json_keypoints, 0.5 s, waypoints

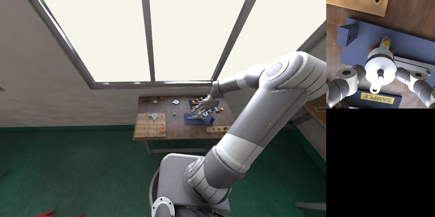R 545 -130 858, 0 0 -100, -28 96 0, 43, tips 0 -34 175, 30 95 176, 0 32 178, -30 95 176. Base. Camera 13 164 1596, 59 6 -81, 10 -100 0
{"arm": {"points": [544.6, -130.5, 977.6, 553.7, -160.6, 857.6, 536.1, -100.2, 857.6], "thumb": [0.0, -34.4, 175.2], "index": [30.3, 94.6, 176.4], "middle": [0.0, 31.8, 177.5], "ring": [-30.3, 95.0, 176.4]}, "base": [0.0, 0.0, 0.000]}

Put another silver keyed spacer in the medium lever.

{"arm": {"points": [544.1, -130.2, 956.8, 551.1, -153.2, 836.8, 537.6, -107.0, 836.8], "thumb": [0.0, -16.0, 170.4], "index": [30.3, 94.2, 176.6], "middle": [0.0, 3.0, 168.2], "ring": [-30.3, 94.9, 176.4]}, "base": [0.2, 0.0, 0.000]}
